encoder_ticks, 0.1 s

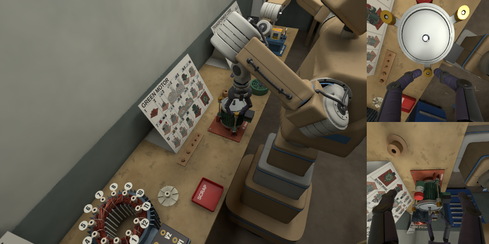R joints 108 45 -112 131 -42 2 1, 312 -117 181, 5 54 -84, -100 9 0, 126, tips 0 -75 146, 0 74 147. L joints 128 4 -122 125 -47 16 -124, 280 108 173, 0 0 -100, -87 -49 0, 24, tips 0 20 146, 0 -20 147. Torso joints 542. Base. Camera 124 745 862, 38 -54 -76, -87 -48 -9
3271,2561,771,3539,1573,2076,2055,126,0,-75,146,0,74,147,3501,2093,664,3467,1515,2229,632,24,0,20,146,0,-20,147,542,0,0,2048

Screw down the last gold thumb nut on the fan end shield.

3273,2562,772,3540,1572,2077,2056,126,0,-75,146,0,74,147,3491,2100,678,3468,1496,2228,942,24,0,20,145,0,-20,146,541,0,0,2048
